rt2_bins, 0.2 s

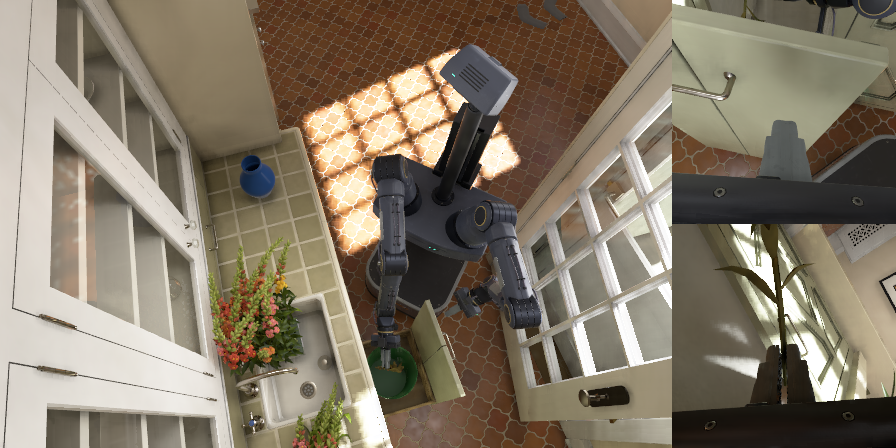R 614 96 633, 83 46 -32, -31 86 41, 5. L 321 226 710, 56 -43 -71, -60 -80 0, 0. Camera 869 100 2443, -35 -25 -90, -50 87 -4

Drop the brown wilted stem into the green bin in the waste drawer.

0 128 128 128 129 128 128 255 128 128 128 128 128 128 254
